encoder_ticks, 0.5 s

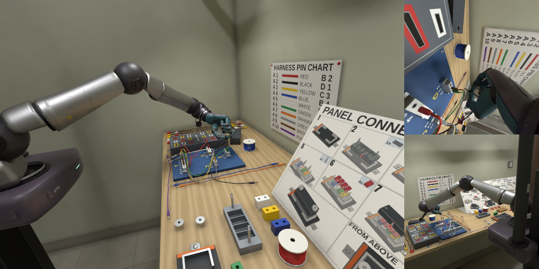R joints -26 75 28 49 -93 82 50, 683 224 93, 0 -82 -58, 100 1 -1, 0, tips 18 39 105, 19 56 107, 7 45 63, -11 43 55, -22 42 50. Torso joints 663. Base. Camera 482 -495 405, 13 93 -35, 98 -18 -12
1756,2897,2366,2601,990,2984,2617,0,18,39,105,19,56,107,7,45,63,-11,43,55,-22,42,50,663,0,0,2048

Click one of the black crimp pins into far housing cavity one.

1748,2928,2354,2587,983,2976,2635,0,19,44,103,21,49,102,7,46,62,-11,43,55,-22,43,50,663,0,0,2048
